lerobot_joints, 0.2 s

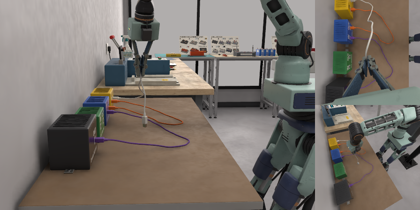R joints 134 -51 123 69 24 74 72, 624 96 1095, 8 -29 -95, -96 -27 0, 3. Torso joints 405. Base. Camera 607 1280 1244, -4 -97 -23, -100 4 0
{"j1.pos": 133.5, "j2.pos": -50.5, "j3.pos": 123.4, "j4.pos": 68.8, "j5.pos": 23.6, "j6.pos": 74.5, "j7.pos": 72.5, "grip.pos": 2, "t1.pos": 404.8, "forward.pos": 0.0, "left.pos": 0.0, "turn_left.pos": 0.0}

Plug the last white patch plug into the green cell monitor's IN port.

{"j1.pos": 133.5, "j2.pos": -50.5, "j3.pos": 123.3, "j4.pos": 68.8, "j5.pos": 23.6, "j6.pos": 74.5, "j7.pos": 72.5, "grip.pos": 1, "t1.pos": 404.8, "forward.pos": -0.1, "left.pos": 0.0, "turn_left.pos": 0.0}
